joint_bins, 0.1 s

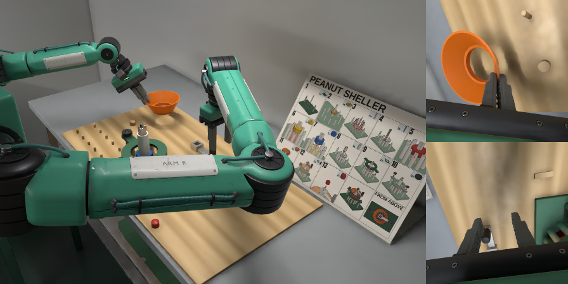R joints 80 37 -76 93 -98 98 -28, 631 -189 131, 0 0 -100, -99 14 0, 45. L joints 65 45 -63 93 74 -69 -93, 704 214 94, 35 -35 -87, -61 61 -50, 3. Torso joints 631. Camera -71 -777 723, 63 55 -54, 66 -75 1

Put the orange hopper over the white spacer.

129 128 128 128 128 129 128 105 135 129 126 133 132 124 134 0 127
